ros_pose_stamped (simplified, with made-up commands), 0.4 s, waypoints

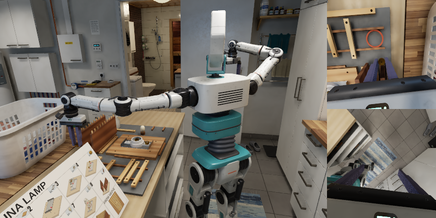R 350 -368 319, 0 0 -100, 0 -100 0, 128. L 249 787 102, 1 0 -100, 56 83 1, 26. Base. Camera -895 761 647, 86 -38 -33, -42 -91 -3
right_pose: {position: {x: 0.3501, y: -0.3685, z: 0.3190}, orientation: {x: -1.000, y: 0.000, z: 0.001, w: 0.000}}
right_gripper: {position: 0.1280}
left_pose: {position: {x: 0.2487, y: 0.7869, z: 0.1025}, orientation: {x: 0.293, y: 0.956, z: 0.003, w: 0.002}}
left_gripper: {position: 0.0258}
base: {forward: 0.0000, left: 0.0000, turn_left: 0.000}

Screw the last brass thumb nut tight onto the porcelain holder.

right_pose: {position: {x: 0.3496, y: -0.3685, z: 0.3191}, orientation: {x: -1.000, y: 0.000, z: 0.000, w: 0.001}}
left_pose: {position: {x: 0.1949, y: 0.7285, z: 0.1477}, orientation: {x: -0.050, y: 0.999, z: 0.001, w: 0.001}}
left_gripper: {position: 0.0150}
base: {forward: -0.0003, left: 0.0000, turn_left: 0.000}
